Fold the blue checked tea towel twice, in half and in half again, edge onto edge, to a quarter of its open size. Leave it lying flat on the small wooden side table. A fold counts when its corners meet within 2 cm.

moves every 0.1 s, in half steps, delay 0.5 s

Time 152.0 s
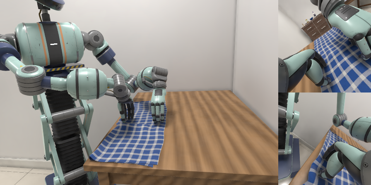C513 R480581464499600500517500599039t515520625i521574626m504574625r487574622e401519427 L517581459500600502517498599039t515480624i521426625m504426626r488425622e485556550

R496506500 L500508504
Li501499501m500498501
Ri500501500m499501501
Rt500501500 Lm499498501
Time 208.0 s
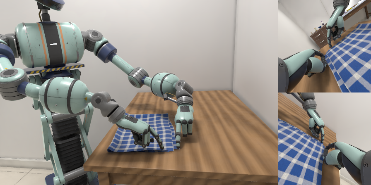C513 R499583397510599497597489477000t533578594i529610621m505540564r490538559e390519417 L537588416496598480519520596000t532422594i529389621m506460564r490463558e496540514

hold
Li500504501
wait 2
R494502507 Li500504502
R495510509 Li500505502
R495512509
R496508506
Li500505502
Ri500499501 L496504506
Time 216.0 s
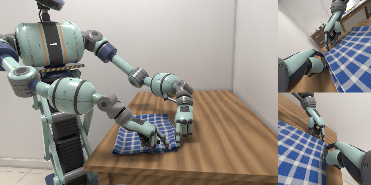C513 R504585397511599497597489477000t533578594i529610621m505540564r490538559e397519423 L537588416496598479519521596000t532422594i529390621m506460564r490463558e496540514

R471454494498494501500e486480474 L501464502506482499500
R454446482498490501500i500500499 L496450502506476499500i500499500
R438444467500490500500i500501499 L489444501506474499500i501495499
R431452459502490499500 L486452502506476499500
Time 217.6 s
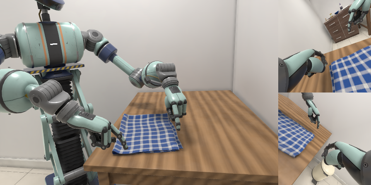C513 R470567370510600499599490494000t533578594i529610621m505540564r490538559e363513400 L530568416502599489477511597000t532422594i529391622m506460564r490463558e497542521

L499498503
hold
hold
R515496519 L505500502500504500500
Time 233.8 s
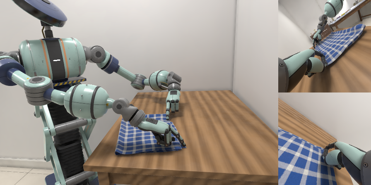C513 R519587403522597494594477475000t533578594i529611621m505540564r490538559e405529427 L537587476496598478519522596000t532422594i529389621m506460564r490463558e496558573

hold
L499506503
R488500508 L498504505
L497504508i500504502
L497504508
R488502508 L498504510i500505502
L497506512
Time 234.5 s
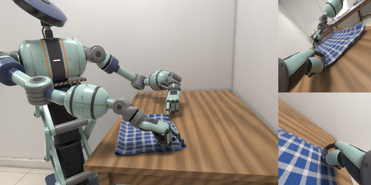C513 R519587403523597494594477475000t533578594i529610621m505540564r490538559e405529428 L537587476496598478519522596000t532422594i529389621m506460564r490463558e496558573

L497506512i500506502
R488500508i499496502 L499506512
L499506512i500507503
L498506510i499508503
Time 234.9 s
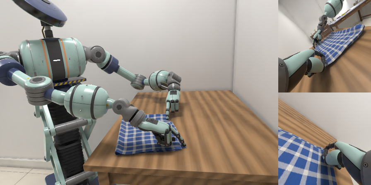C513 R519587403523597494594477475000t533578594i529610621m505540564r490538559e405529428 L537587477496598478519522596000t532422594i529388621m506460564r490463558e496558574

R488502508 L497506508
Li499509503
Ri499497501 Li500510503
L500506504
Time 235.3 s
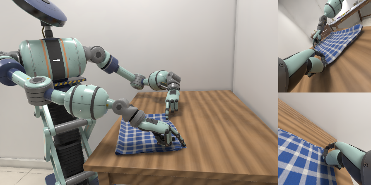C513 R519587403523597494594477475000t533578594i529610621m505540564r490538559e405529428 L536587479496597478519522596000t532422594i529388620m506460564r490463558e495558575

Li500510503
Ri499496501 Li500510503
L499506507
L501506511i500511503
L500506513
L500508513
L498508514
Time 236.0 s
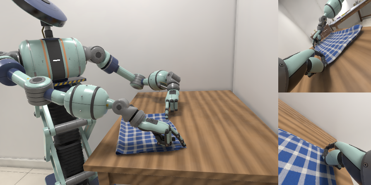C513 R519587403523597494594476476000t533578594i529610621m505540564r490538559e405529428 L536587479496597478519523596000t532422594i529389621m506460564r490463558e495558576

L498508514
L498508514
L500508513i499510504
R488502508i500495502 L499508512
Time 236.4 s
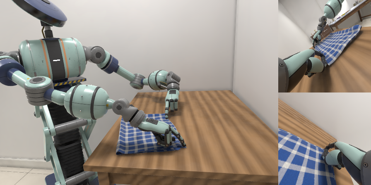C513 R519588403523597494594476476000t533578594i529610621m505540564r490538559e405530428 L536587481496597478519523596000t532422594i529390621m506460564r490463558e494558577

hold
L499508507i499512504
hold
Ri499495502 Li500513504
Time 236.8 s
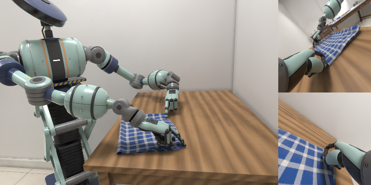C513 R519588403523597494594476476000t533578594i529610621m505540564r490538559e405529428 L536587482496597478519523596000t532422594i529390621m506460564r490463558e494558578

R488502508
hold
R485494507500500504500 L500498500i500514504
R482480504501500506500 L504480489
R477466497502500508500 L509468472
R469460495501500506500i499499501 L516462449504500498500i499504500
R464464493501500506500i500503499 L519464432i500492498
R459472488501500506500i501504498 L522470424i500489497
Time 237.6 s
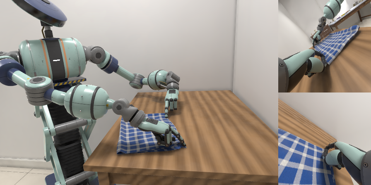C513 R519587403523597494594476476000t533578594i529610621m505540564r490538559e405530428 L536587483496597477519523595000t532422594i529389621m506460564r490463558e493558579

R459478488501500506500 L521480417500500500500i500490497
R462482489 L522486415
R463486491502498504500 L520490414
R462492489503498505500 L517494413
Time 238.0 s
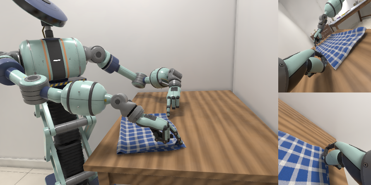C513 R516582402519598495595480476000t533578594i528606623m505540564r490538559e402527423 L539582476496598480519521596000t532422594i529402625m506460564r490463558e499556573

R466494489e494496492 L514498415
R470498492500500504500 L512504415
R475502494501500506500 L507508424
R479506498 L501510436501500497500
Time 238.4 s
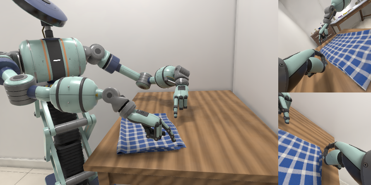C513 R510578399516599495596484475000t533578594i529609621m505540564r490538559e395524415 L543578461495598481519520596000t532422594i528391622m506460564r490463558e506554554

R485506500502500504500 L497510451
R490506502 L494508463
R495504504501498502500 L494506478
hold
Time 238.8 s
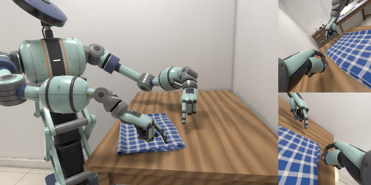C513 R502577395513599496596487476000t533578594i529610621m505540564r490538559e390523411 L548578439495598481519520596000t532422594i528390621m506460564r490463558e508551534

R495498504
hold
L497498503
R502498510 L491500495498498501500
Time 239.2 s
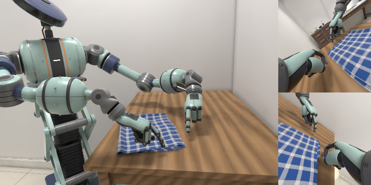C513 R500579394510599497597490476000t533578594i529610621m505540564r490538559e389523410 L549580427496598482520519596000t532422594i528390621m506460564r490463558e507549522

R513500518 L483504482
R520502524 L476508471
R520506524 L472512469497500499500
R515510519 L477514473497498499500
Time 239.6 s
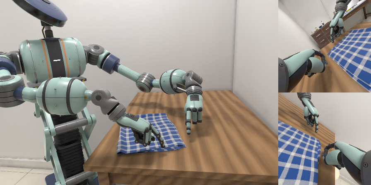C513 R500580394509600498597490477000t533578594i529610621m505540564r490538559e389524410 L549581426496598482520519596000t532422594i528390621m506460564r490463558e507549521

R507510515499500498500 L485514481498498501500
R500506509 L493510490
R496502506 L495504498
hold
